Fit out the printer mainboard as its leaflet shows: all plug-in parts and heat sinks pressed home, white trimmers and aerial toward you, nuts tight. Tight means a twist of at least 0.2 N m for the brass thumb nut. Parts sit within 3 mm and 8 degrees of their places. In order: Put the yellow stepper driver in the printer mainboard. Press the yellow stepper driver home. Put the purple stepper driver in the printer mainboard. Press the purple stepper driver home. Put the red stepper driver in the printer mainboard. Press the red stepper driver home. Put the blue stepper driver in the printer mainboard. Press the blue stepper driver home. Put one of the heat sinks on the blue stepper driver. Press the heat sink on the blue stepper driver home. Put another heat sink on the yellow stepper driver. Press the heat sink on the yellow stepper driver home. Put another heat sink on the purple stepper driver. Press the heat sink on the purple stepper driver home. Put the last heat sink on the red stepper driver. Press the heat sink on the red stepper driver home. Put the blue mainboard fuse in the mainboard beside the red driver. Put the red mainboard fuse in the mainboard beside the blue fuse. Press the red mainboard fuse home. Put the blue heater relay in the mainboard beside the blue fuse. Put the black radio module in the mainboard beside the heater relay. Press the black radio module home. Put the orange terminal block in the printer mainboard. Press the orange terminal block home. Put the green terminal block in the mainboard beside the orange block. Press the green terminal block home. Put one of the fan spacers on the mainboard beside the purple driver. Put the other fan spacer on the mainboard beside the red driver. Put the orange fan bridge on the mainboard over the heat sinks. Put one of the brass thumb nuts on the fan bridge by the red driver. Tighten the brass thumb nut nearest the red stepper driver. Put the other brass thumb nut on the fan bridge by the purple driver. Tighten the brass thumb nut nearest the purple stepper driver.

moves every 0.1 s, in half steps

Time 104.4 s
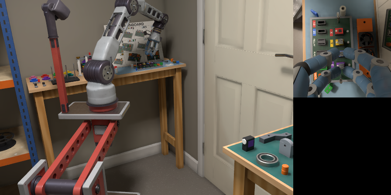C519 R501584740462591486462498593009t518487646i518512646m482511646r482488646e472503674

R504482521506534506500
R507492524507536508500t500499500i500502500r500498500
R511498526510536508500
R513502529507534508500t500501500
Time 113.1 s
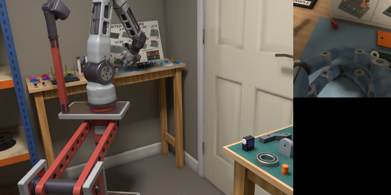C519 R460599715459571557578495562009t518486646i518511646m482513646r482487646e448480635

Rm500509501
Rt500497500m500506500r500496500
Rm500502500
hold
Rm500499500
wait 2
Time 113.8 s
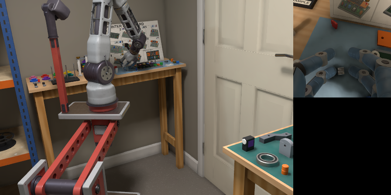C519 R460599715459571557578495562021t518481646i518518647m482519647r482481646e448480635

R498488501497498499500
R498478501495498499500
R499480503486494497500
R499488503478492495500
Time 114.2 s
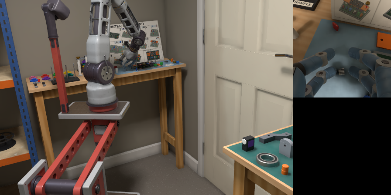C519 R460596715458574552576497564021t518481646i518518647m482519647r482481646e445479633

R498490504473492491500
R495490503473494486500
R493496504477498481500
R493502504480500479500
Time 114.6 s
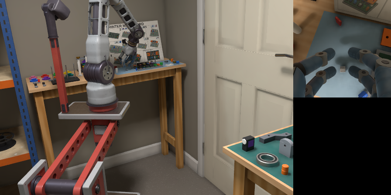C519 R459594715465587536574502567021t518481646i518518647m482519647r482481646e442479632

R495506503484500482500
R497508502492500486500
R498506501
hold
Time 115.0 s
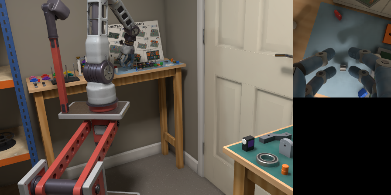C519 R459596715474592529574500567021t518481646i518518647m482519647r482481646e440478632

hold
hold
R501514502
R503528501
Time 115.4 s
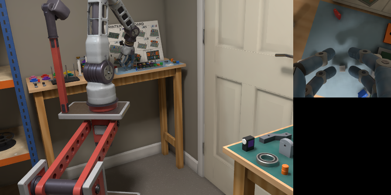C519 R459598716474592529574500567021t518481646i518518647m482519647r482481646e441479633

R502526499
R500516500t500501500i500498500m500498500r500501500
R500510500t500504500i500495500m500494500r500504500
Ri500495500
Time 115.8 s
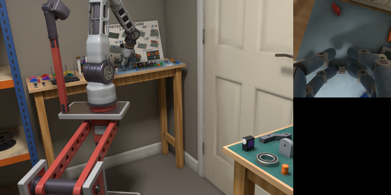C519 R459601716474592529574500567015t518484646i518515647m482516647r482483646e442479636

Rt500504500i500495500m500494500r500504500
Rt500504500i500494500m500494500r500505500
Rt500504500i500494500m500494500
Rt500504500i500494499m500499499r500500501
